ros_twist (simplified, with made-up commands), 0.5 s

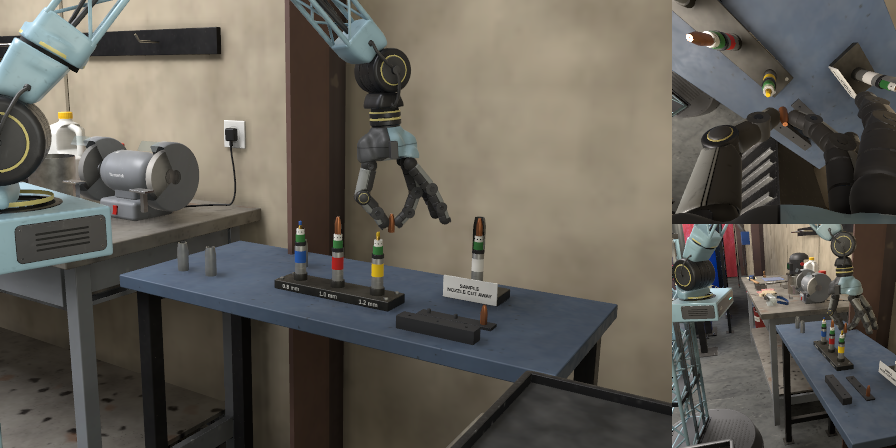R 676 -264 181, 6 -5 -100, 81 -58 8, 8, tips 0 -17 175, 30 96 176, 0 14 178, -30 97 176. Camera -339 -1161 449, 68 70 -20, 72 -69 0

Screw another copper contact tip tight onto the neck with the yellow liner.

twist: {linear: {x: -0.008, y: 0.048, z: 0.002}, angular: {x: 0.00, y: 0.00, z: 0.00}}
gripper: {position: 0.000}
thumb: {thumb_x: 0.000, thumb_y: 0.000, thumb_z: 0.000}
index: {index_x: 0.000, index_y: 0.000, index_z: 0.000}
middle: {middle_x: 0.000, middle_y: 0.000, middle_z: 0.000}
ring: {ring_x: 0.000, ring_y: -0.003, ring_z: 0.001}
